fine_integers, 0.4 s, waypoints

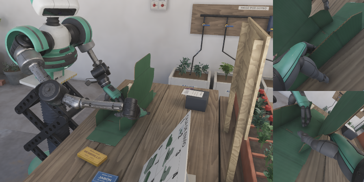R 563 -174 819, -16 18 -97, -1 98 18, 81, tips 97 51 85, 26 141 100, 4 154 102, -18 145 97, -40 123 85. L 400 -32 796, 2 0 -100, -98 22 -2, 96, tips 15 10 124, 21 -104 125, 4 -105 125, -13 -105 122, -28 -102 104. Base. Camera 906 -1038 1406, -32 86 -41, 94 35 0
56277,-17450,81862,410,-29745,-2700,8137,9749,5123,8508,2553,14131,9992,381,15388,10192,-1800,14497,9742,-3984,12306,8538,39990,-3248,79615,-19521,24437,-142,9600,1490,1012,12351,2064,-10432,12469,405,-10540,12533,-1273,-10495,12172,-2766,-10183,10365,0,0,0

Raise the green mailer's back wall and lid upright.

55551,-17379,83245,418,-30012,-2616,8141,9728,5148,8517,2808,14195,9954,387,15403,10210,-1806,14495,9745,-3980,12310,8545,39749,-3234,78991,-19578,24649,202,9554,1499,994,12330,2060,-10422,12476,512,-9862,12713,-1274,-10450,12111,-2790,-10313,10278,0,-17,5
